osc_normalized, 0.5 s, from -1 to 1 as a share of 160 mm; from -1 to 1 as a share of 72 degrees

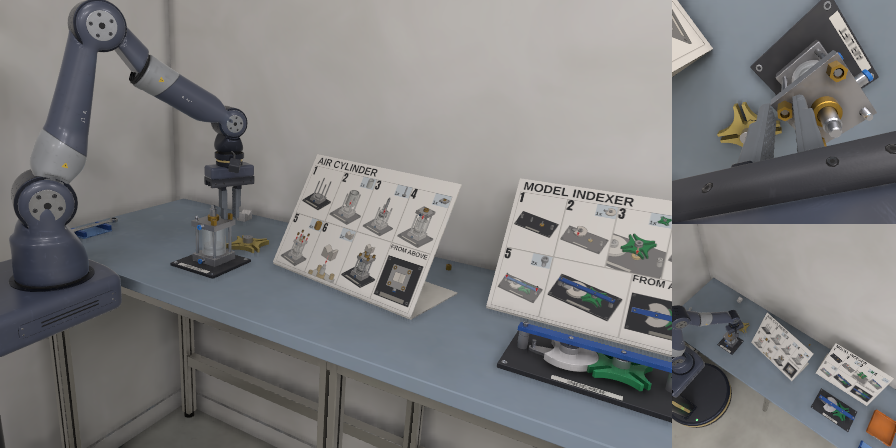R 420 -180 128, 0 0 -100, -92 40 0, 20. Base. Camera -584 -1074 523, 82 48 -30, 52 -85 5

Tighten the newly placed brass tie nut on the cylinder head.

[0.000, 0.003, 0.001, 0.004, -0.003, 0.585, 0.98, 0.000, 0.000, 0.000]
